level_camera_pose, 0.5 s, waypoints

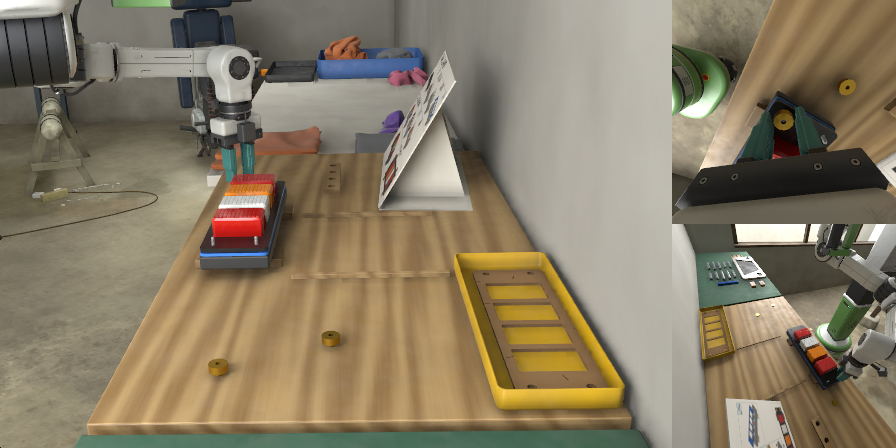R -210 458 1552, 1 100 0, 75 -1 66, 32. Base. Camera 533, -1 35 94, 100 3 0
R447615638501600500575499566032 B500500500

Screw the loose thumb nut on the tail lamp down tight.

R447615638500600500465500594032
